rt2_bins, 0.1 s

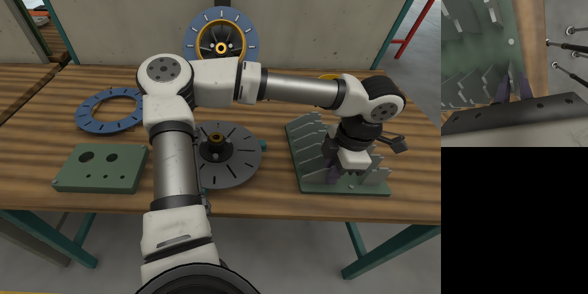R 484 -366 55, 0 0 -100, -95 30 0, 18. Base. Camera 247 -21 502, 66 -18 -73, -26 -97 0

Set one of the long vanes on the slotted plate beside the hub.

0 128 128 128 128 128 128 254 128 128 128
